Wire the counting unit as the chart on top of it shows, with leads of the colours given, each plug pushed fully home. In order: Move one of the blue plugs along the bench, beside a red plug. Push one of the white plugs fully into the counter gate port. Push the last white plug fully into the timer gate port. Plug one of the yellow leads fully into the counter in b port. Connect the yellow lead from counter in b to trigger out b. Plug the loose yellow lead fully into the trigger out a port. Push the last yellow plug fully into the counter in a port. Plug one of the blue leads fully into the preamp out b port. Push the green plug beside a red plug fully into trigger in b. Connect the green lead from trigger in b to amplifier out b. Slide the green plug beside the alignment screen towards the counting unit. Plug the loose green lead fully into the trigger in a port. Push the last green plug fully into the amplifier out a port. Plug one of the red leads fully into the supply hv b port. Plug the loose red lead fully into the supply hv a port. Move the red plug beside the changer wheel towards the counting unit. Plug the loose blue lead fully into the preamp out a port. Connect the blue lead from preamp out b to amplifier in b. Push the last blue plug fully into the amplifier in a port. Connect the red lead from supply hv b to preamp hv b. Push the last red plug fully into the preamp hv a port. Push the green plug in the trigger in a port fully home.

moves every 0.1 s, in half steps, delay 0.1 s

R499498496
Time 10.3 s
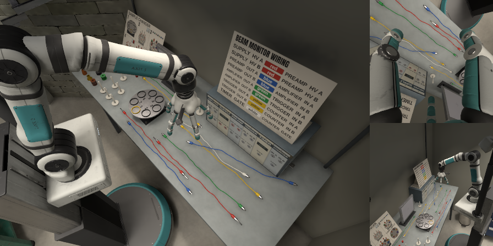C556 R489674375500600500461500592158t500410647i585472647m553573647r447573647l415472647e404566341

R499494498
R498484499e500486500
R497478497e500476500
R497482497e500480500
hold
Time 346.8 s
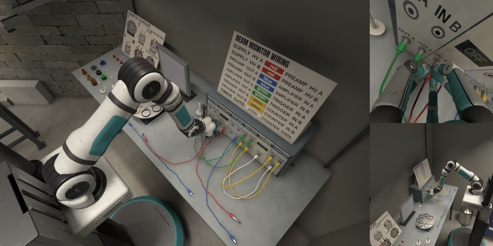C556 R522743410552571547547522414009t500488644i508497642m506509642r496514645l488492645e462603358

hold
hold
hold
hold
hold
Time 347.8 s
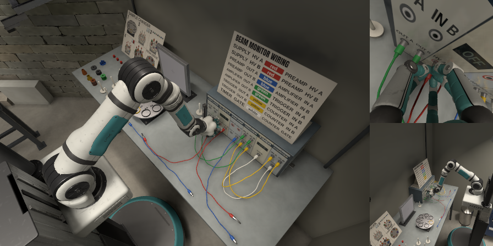C556 R523743410552571547547522414009t500488644i508497642m506509642r495514645l488492645e462603358

R499500496509500489500r504488494l510507494
R496500493519500480500t500502499i497501498m498497498r502492496l507506496
R494502493523500477500t500493501i507498501m503505501r496500499l497503499
R494500493522500475500t500487503i515495504m508511504r491507502l489500502
R496500493522500475500t500487503i516495504m509512504r490508502l487499502
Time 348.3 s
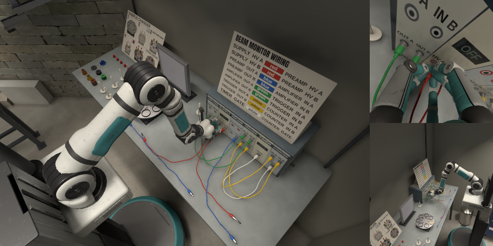C556 R523743410563554556551526418017t500483645i513496643m509512644r493516645l485491645e465610360

R494504493522500475500t500491502r490507502l487500502
R496508493524500474500r492504501l490501501
R496510493523500477500r497501500l496501500
R495514491513500486500
R496514493r501499500
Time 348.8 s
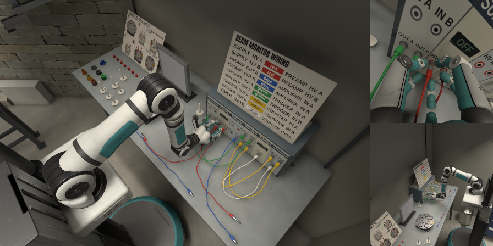C556 R522744409571531563556530423037t500474647i525492647m516521647r483522647l473492647e469622362

R496508495501500498500l501500500
Rl502500500
hold
Rt500502500i498501500m499498500r501499500
Rt500505500i495502500m497496500r503496500l504501500
Rt500505500l505501500
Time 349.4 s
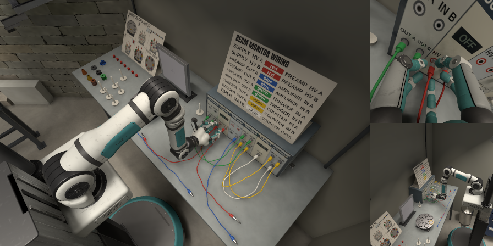C556 R522746409571529564557530423036t500474647i525492647m516521647r484521647l474492647e470626363

Rt500505500i495502500m497496500r503496500
Rt500505500i494502500m496496500r504496500l505501500
Rt500505500i495502500m497496500r503496500l505501500
Rt500505500i494502500m496495500r504495500l505501500
Rt500505500i494502500m497495500r503495500l505502500
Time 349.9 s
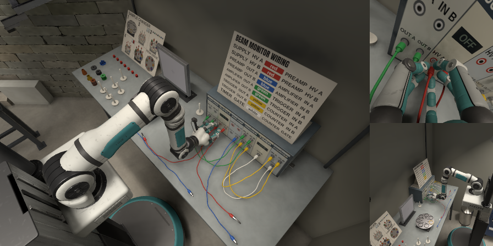C556 R522746409571529564557530423022t500482647i517494647m511516647r489516647l480494647e470626363

Rt500505500i494502500m497495500r503495500l505502500
Rt500505500i494502500m496495500r504495500l505502500
Rt500500499i497501499m496495499r501499499l506502499
Rt500502499i496501498m498498499r502497498l503501499
Rt500510495i487504492m493490492r508489492l512504493
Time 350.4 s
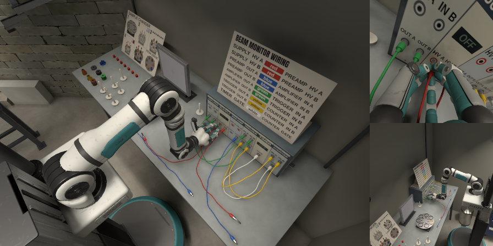C556 R521746409571529564557530423012t500486647i512496648m507510648r491512648l486495648e470626363

Rt500516492i478507486m488483486r514481487l520506487
Rt500520488i473509481m484478481r517477482l525508482
Rm485479482
R501496498497498503500
R504494499495498505500
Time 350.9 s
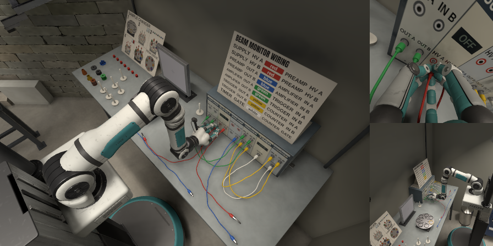C556 R522746409571529564557529423008t500488647i511497647m507509647r493511647l487496647e470626363

R504496501497500505500
R507498504
R510498507
R511500509
R513500511
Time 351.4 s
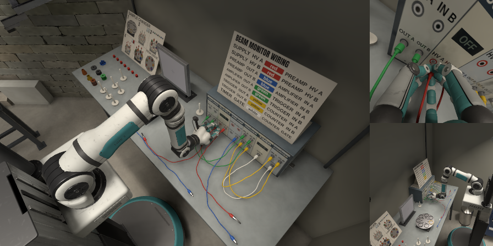C556 R522745409570533563556530423008t500488647i510497647m506509647r492511647l487496647e470624362

R513498511
R516498514
R518500513
R516498512
R515498510
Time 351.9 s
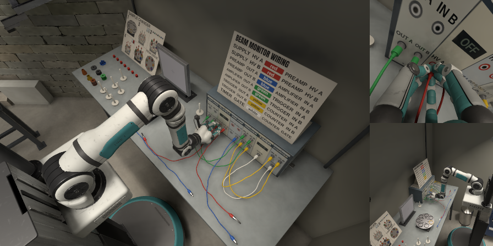C556 R524745411570533563556530423008t500488647i510497647m506509646r492511647l487496647e469624362

hold
hold
R510498505500500500500t500516490i477507484m487481485r515480484l522507485
R507498502t500505495i490503492m495492492r507491491l510503492
R504498501t500491499i507497498m505506498r497505497l495498498
R502498499t500486500i515495500m509512500r492511499l489496500
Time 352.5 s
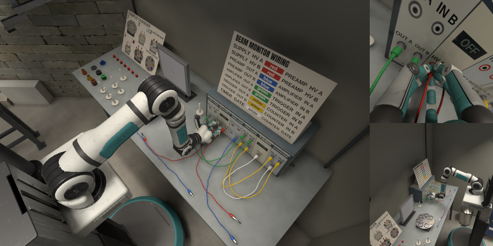C556 R525745411570533564556529423008t500488646i510497647m506509646r492511647l486496647e470624362

R499498496t500485501i516495501m510514502r492512501l487496501
R493496491t500490501m508510502
R490496488t500497501i505498501m503504501r497504501l495499501
R488498487498500501500t500499500i502499500m502503500
R485490485495500505500t500498500i502499500r499502500l498500500
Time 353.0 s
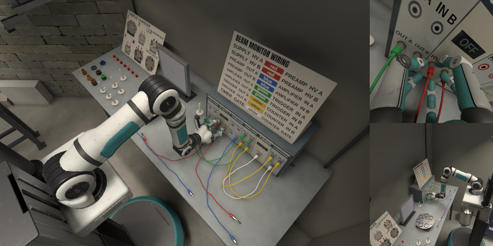C556 R524745410570533563556529423039t500472647i526492647m516522646r484522647l474491647e470624362

R482478482491500511500m501503500
R482462482484500517500m501501500
R480450483479500523500
R480440483476500526500
R478440481476498526500t500502500i498501500m499499500r501498500l502500500
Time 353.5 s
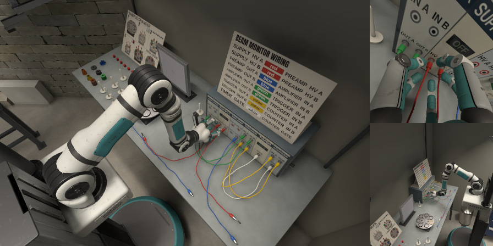C556 R519738406565548559553527419043t500471647i528491647m517524646r483524647l472491647e465608358

R463456479481486514500t500505500i495502500m497496500r503495500l505501500
R447476476484474502500t500508500i492503500m495494500r505492500l509502500
R431490476487468499500t500505500i495502500m494492500r503495500l505502500
R417496478490466501500t500505500i495502500m497496500r503495500l505502500
R407502481490466501500i498500500r501499500
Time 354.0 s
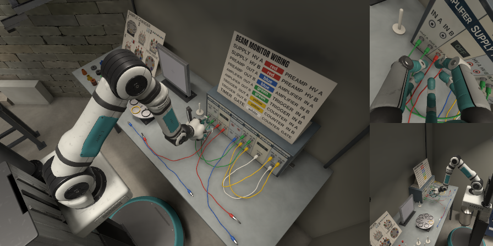C556 R506729401550564558563519425030t500477647i522493647m514519647r487518647l478493647e456590350

R402506484488466503500t500508496i488504494m494492494r508490494l512504494
R399510487489466505500t500501500i498500500m499499500r501498500l502500500
R398514485491466505500t500504498i494502497m497496497r504495497l506502497
R399518487493464504500t500509495i487504492m492489493r508489492l513504492
R399520489493464506500t500499502i502499502m501502502r498502502l497499502
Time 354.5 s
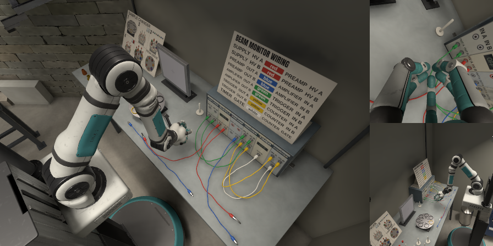C556 R479732397529572563583513446018t500482645i516495645m510514645r491513645l485495645e451586349

R402522493493466506500t500500501i499500500m499499500r501499500l501500500
R407520493493466506500t500505498i492503496m495493496r505493495l508503496
R413522494495464505500t500498501i505499502m503503502r497504502l495499502
R417526495496464507500t500496502
R424530495496464507500i508498504m504506504
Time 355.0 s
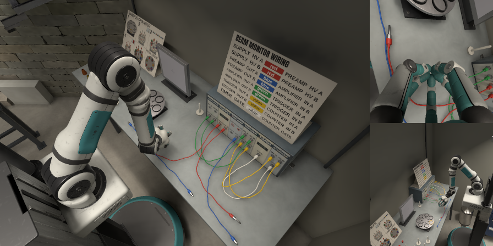C556 R452738396505577564596515475008t500487644i510496643m507509643r494509643l490496643e449588355

R430530495497464505500l496499502
R438530495499464504500
R446530495501464504500
R463530494503468503500
R480528495503474503500
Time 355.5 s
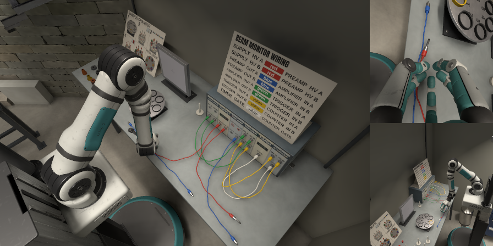C556 R433747395480578560598519508021t500481647i517494646m511515647r489515646l482494647e451597363

R491518496503486503500
hold
hold
hold
R491498519499494498500
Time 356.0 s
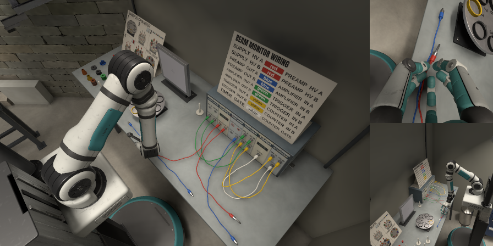C556 R430751395472576558596520520021t500481647i517494646m511515647r489515646l482494647e454602365

R481500543499490498500
R475504551
R475510543500498500500
R483512528
R491514513
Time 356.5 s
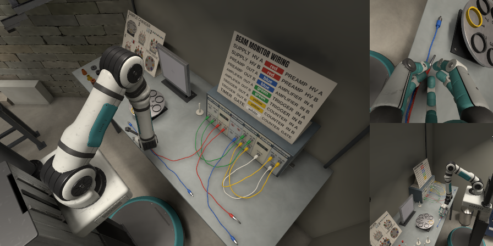C556 R425753405470577556595520524021t500481647i517494646m511515647r489515646l482494647e446603372

R497514503
R499514498
R506508498500498500500
R513502502500496500500
R523500506500494500500
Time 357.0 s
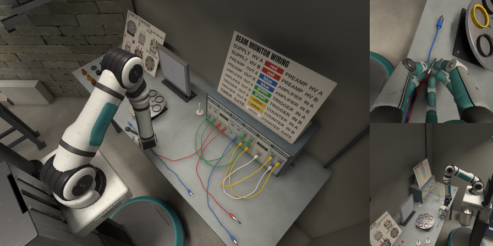C556 R424756407469577556595520525021t500481647i517494646m511515647r490515646l483493647e446607375

R527500507500492500500
R529500508500490500500l499502500
R529500506500490500500r499500500
R531498506500492500500l499503500
R531498506500492500500l498503500
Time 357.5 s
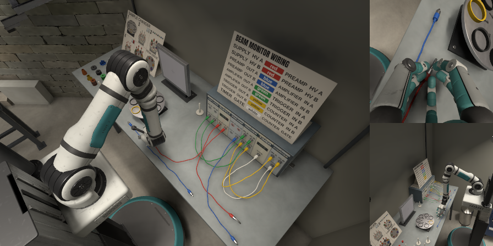C556 R432757410464577553592520533021t500481647i517494646m511515647r490515647l483493646e451607371

R531500508500490500500r499499500
R531500508500490500500
R536498509500490500500r498499500l498503501
R540498509500488500500r498498500
R526498505
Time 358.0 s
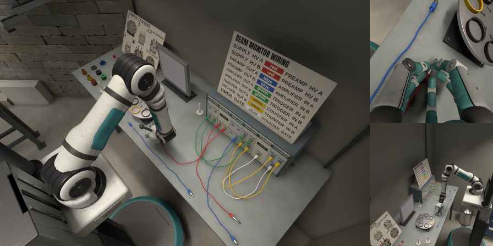C556 R440757412460577550589520540022t500481647i517494646m511515647r489516647l482494646e455608368

hold
R499498498
hold
R499498498
R499486498r499497500
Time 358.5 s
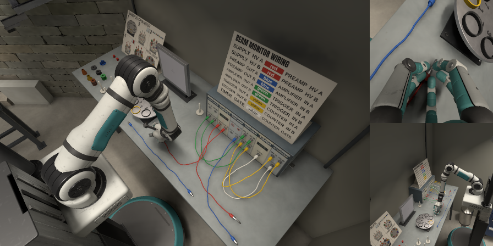C556 R444756413459577548588520543022t500481647i517494646m511515647r489516647l482494647e456608368

R499472498l499504500
R498450499r500497499
R499438498t500499500i502499500m501501500r500498498l500502499
R506450498499514496500t500495500i505498500m503504500r497501498l496501499
R513470496495528495500t500492500i508497500m505507500r494505498l492499498
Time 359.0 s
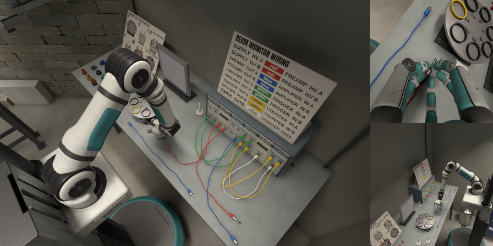C556 R444746413460577549589520542023t500481647i518494646m511515647r488516647l480495648e453600364

R519478495493534496500t500491500i509497500m506508500r492508499l489498498
R523480493493536496500r496507500l493496500
R524482491493536496500r499504501l497497501
R523484487493536496500l501498501
R523484485495536495500
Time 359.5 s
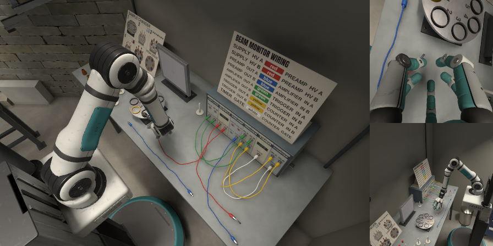C556 R451740411482583553598517506042t500471647i527491646m517524647r482524646l471491647e446590359

R525484487495536497500
R527486484494534500500
R527490480494536500500
R527490480496536499500
R525490478496536501500
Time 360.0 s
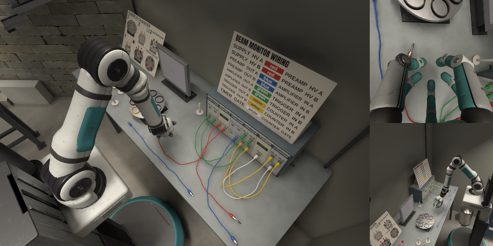C556 R458738408499585552595516475042t500471647i528491646m517524647r482523646l472491647e443585357

R527490478496536501500
R526492476494536502500
R526492474497536503500
R526492474499536502500
R525494472499536502500
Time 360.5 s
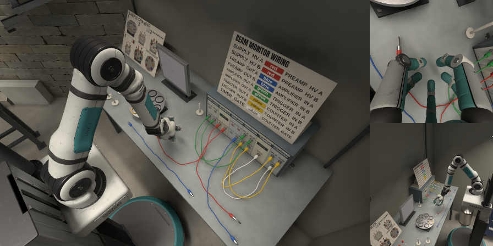C556 R466736402514587547581517444042t500471647i528491646m517524647r483523646l472491647e441582354

R523494471497536505500
R523496471499536504500
R523496471499536502500
R522498467499536502500
R519498465501536504500
